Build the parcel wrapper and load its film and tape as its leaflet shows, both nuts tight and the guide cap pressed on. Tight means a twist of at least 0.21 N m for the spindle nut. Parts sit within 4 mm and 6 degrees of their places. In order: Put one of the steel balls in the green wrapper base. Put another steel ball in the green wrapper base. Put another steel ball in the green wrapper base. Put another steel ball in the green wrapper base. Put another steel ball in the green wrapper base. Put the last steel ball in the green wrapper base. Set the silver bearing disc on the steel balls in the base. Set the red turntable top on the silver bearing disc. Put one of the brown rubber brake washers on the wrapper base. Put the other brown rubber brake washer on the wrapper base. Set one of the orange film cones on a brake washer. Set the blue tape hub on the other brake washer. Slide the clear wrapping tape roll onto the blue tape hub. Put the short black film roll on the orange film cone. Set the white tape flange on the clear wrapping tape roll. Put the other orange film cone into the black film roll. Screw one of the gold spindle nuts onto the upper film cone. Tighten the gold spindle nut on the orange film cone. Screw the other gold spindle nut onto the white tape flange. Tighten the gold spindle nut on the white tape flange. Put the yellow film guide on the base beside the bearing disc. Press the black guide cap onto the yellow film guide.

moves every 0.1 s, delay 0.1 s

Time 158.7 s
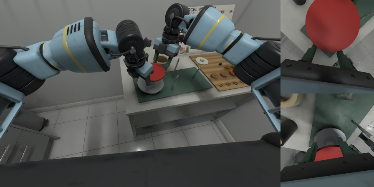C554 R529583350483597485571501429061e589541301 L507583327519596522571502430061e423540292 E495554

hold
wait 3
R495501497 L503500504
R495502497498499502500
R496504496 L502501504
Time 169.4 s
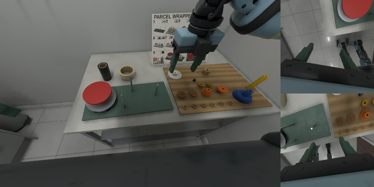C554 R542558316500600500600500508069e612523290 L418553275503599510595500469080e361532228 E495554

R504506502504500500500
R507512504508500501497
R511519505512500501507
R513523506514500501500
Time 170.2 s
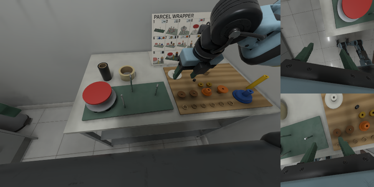C554 R550572320497595531600500508062e626532280 L418553275503599510595500469080e361532228 E495554

R515523507516500501500
R514522507516500502496
R513522505515500501500
R512524504514500501500
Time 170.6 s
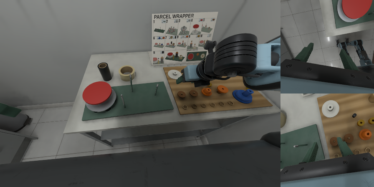C554 R556582323496585552600500508058e633539272 L418553275503599510595500469080e361532228 E495554

R510531503510499501500e511514484
R509537502505499501500
R506531501502500500500
R503522501
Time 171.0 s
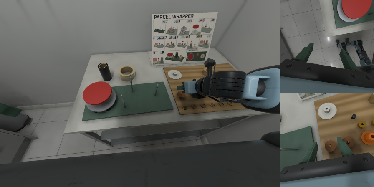C554 R560596324494578562600500509058e637546267 L418553275503599510595500469080e361532228 E495554

R501510501
R501503500
hold
R500500500
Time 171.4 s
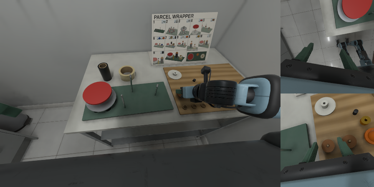C554 R561600324495578562600500508058e637547267 L418553275503599510595500469080e361532228 E495554

hold
R499502500
R499504500
R499505501
R499506501
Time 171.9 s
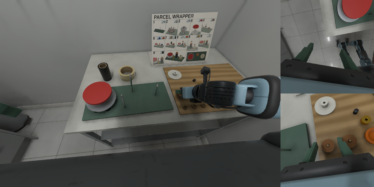C554 R561601324495578562600500508058e636548267 L418553275503599510595500469080e361532228 E495554

R499506500
R499506499
R499506499
R500506500
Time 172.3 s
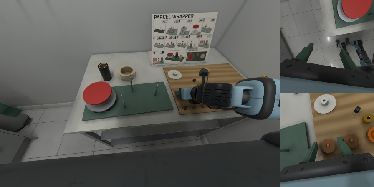C554 R560603324495578562600500508058e636549268 L418553275503599510595500469080e361532228 E495554

R500506500
R500505500
R500504500
R500503500
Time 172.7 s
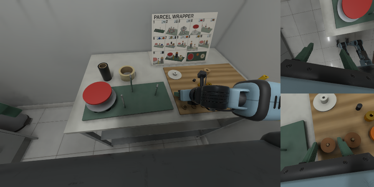C554 R560606325495578562600500508058e636550268 L418553275503599510595500469080e361532228 E495554

hold
hold
R500500501500500500493
hold
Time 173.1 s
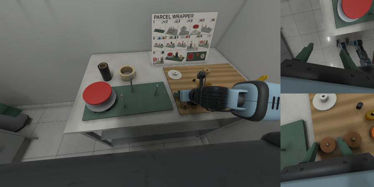C554 R560606324495578562600500508058e636550268 L418553275503599510595500469080e361532228 E495554

R500500500500500500493
hold
R500500500500500500493
hold
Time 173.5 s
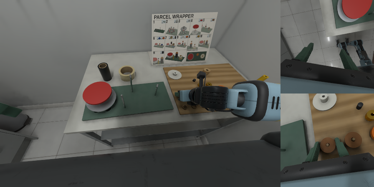C554 R560606325495578562600500508043e636550268 L418553275503599510595500469080e361532228 E495554

hold
hold
R499490500500500500493
R498479500500500500504
R494471500500499500500
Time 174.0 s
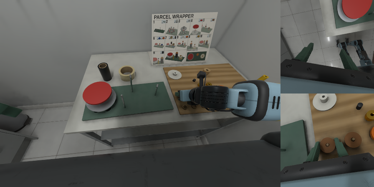C554 R560603325495578562600500508043e636549268 L418553275503599510595500469080e361532228 E495554

R490467500500497500500e497485506
R486466501500496500500e494483510
R483466503500496500500
R482467503500496500500
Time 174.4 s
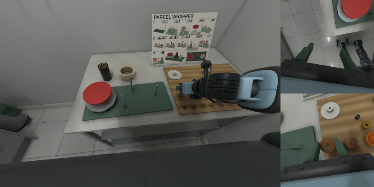C554 R555589325492578562599500513043e634542272 L418553275503599510595500469080e361532228 E495554

R481467503500496500500
R479469502500496500500
R475472502500495500500
R469478502500493501500
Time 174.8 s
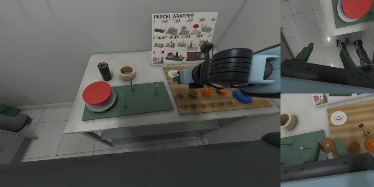C554 R546575326488578562598500519043e628536279 L418553275503599510595500469080e361532228 E495554

R465483503500491501500
R463488503500489500500e477490519
R462493503500489500500e474491519
R460496502500490500500
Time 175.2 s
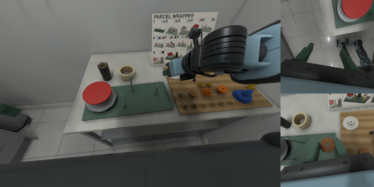C554 R531569327479578559595500532043e617533287 L418553275503599510595500469080e361532228 E495554

R460497502500490500500
R459495502501489501500
R460497501500490501500
R460498502500490500500
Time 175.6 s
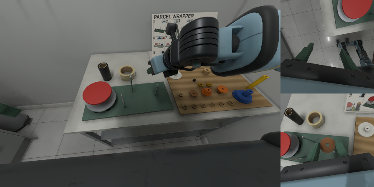C554 R514567328470578555588500547043e605532295 L418553275503599510595500469080e361532228 E495554

R460499503500490500500
R462504502500492500500
R466509501501494501500
R476511501501496501500
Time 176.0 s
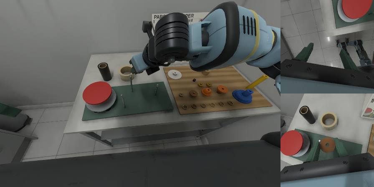C554 R497568329464578551582500558043e592533300 L418553275503599510595500469080e361532228 E495554

R486511500
R494507500500500500500
R498502500
hold
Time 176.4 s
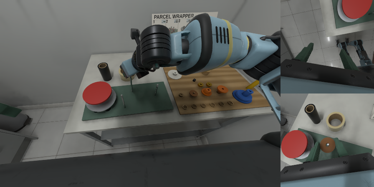C554 R491572329462578550580500559043e589535301 L418553275503599510595500469080e361532228 E495554

hold
R500500500
R500502501
R500503502
R500504502
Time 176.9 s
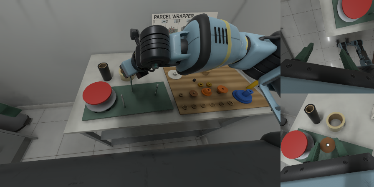C554 R491572329462578550580500559043e589535301 L418553275503599510595500469080e361532228 E495554

R500505501e500498500
R500504500e500498500
R500503499
R500502500
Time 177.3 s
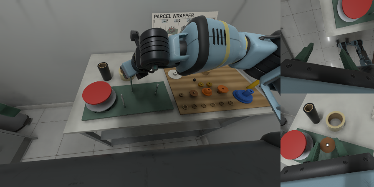C554 R491573329462578550580500559043e589534301 L418553275503599510595500469080e361532228 E495554

R500503500
R500502500
R500502500
R500503500
